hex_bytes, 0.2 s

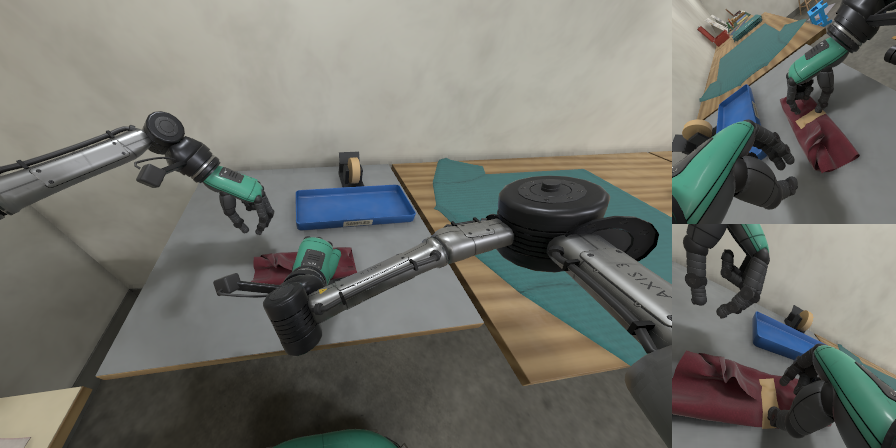R -45 402 289, -5 92 40, 21 -38 90, 17, tips 15 24 125, 16 70 126, 6 43 74, -10 40 66, -21 39 59. L -175 349 348, 1 100 -9, -99 0 -12, 14, tips 15 -32 124, 23 -61 125, 6 -62 125, -10 -40 66, -22 -39 59. Base. Camera 431, 2 69 72, 100 -3 0

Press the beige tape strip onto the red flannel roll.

7FE7F581E800800800D25800800800800800800800800800800800800800800800800800800800800800D8C800800800800800800800800800800800800800800800800800800
